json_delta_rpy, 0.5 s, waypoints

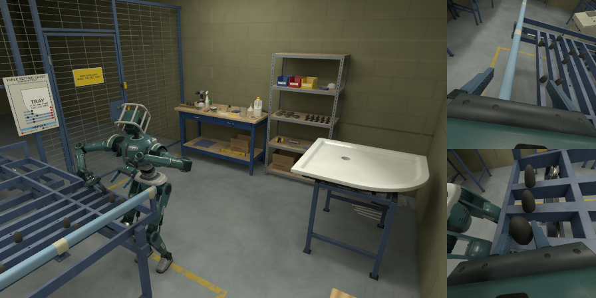R 310 -129 66, -14 80 -59, 99 16 -1, 39. L 492 278 319, 85 -9 -52, -10 -99 1, 110. Base. Camera 1512 1528 1141, -82 -43 -37, -46 89 0

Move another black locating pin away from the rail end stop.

{"right": {"position": {"x": 0.4, "y": -6.9, "z": -6.0}, "rotation": {"roll": 0.0, "pitch": 0.0, "yaw": 0.1}, "grip": 0.27}, "left": {"position": {"x": -0.1, "y": 0.0, "z": 0.0}}, "base": {"forward": 0.0, "left": 0.2, "turn_left": 0.0}}
